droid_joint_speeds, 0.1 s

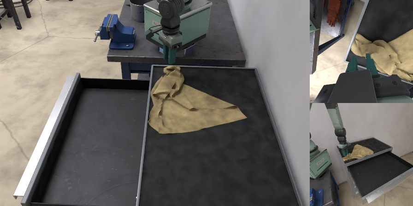R joints 64 31 18 144 -58 11 -70, 193 -242 185, 0 0 -100, 98 -18 0, 26. Camera 885 -938 850, -55 48 -68, 67 75 0

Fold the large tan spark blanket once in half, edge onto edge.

[0.12, 0.08, 0.17, -0.35, 0.52, 0.25, 0.06, 0.72]
